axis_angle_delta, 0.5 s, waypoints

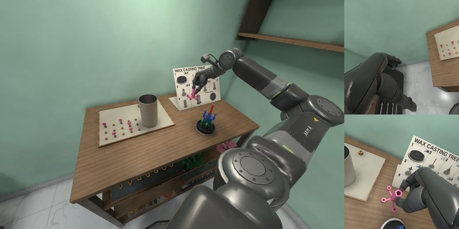R 358 -585 240, 12 22 -97, 86 -51 0, 3, tips 16 33 124, 16 58 125, 7 45 63, -10 43 56, -22 42 51. L 367 50 510, 0 0 -100, -100 0 0, 96, tips 15 12 123, 21 -106 124, 4 -106 125, -13 -107 122, -28 -104 102. Head -49 37. Camera 96 -68 531, 48 -60 -64, -75 -66 6

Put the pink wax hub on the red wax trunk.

right position: -10.9 -3.5 0.1; rotation: -0.02 0.02 1.00 11.8; gripper: 0.0; thumb: 0.1 1.5 -0.5; index: 0.2 -1.5 -0.6; middle: 0.0 0.0 0.0; ring: 0.0 0.0 0.0; little: 0.1 -0.1 0.0
left position: 0.0 0.0 0.0; rotation: 0.28 -0.89 0.37 0.1
